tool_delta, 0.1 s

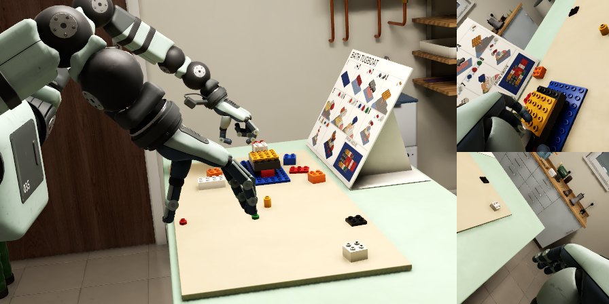R -49 276 737, 0 100 0, 97 0 23, 81, tips 13 -10 103, 18 89 104, 3 89 105, -11 90 102. L -6 401 1501, 0 100 -4, -98 1 22, 22, tips 13 -15 90, 14 -63 91, 5 -37 60, -8 -34 53. Base. Camera 490, -2 27 96, 100 8 0

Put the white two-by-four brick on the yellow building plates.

R500500500 L533518508500499519501t500500500i500500500m500501502r499501502 B500500500
